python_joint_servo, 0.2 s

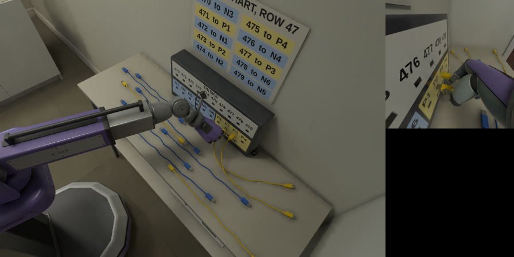R joints 9 89 118 -36 -49 101, 791 -184 83, 61 8 -79, 13 -99 1, 0, tips 15 35 121, 16 59 122, 7 32 70, -7 29 64, -17 31 56. Torso joints 542. Base. Camera 379 -552 873, 33 46 -82, 85 -52 5
arm.servo_j([0.153, 1.553, 0.118, -0.626, -0.856, 1.757])
arm.gripper.move(0.000)
arm.move_thumb(0.015, 0.035, 0.121)
arm.move_index(0.016, 0.059, 0.122)
arm.move_middle(0.007, 0.032, 0.070)
arm.move_ring(-0.007, 0.029, 0.064)
arm.move_little(-0.017, 0.031, 0.056)
torso.move(0.542)
base.move(0.000, 0.000, 0.000)

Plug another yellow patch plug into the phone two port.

arm.servo_j([0.149, 1.552, 0.123, -0.631, -0.861, 1.762])
arm.gripper.move(0.001)
arm.move_thumb(0.018, 0.055, 0.113)
arm.move_index(0.019, 0.041, 0.116)
arm.move_ring(-0.008, 0.029, 0.063)
arm.move_little(-0.016, 0.031, 0.057)
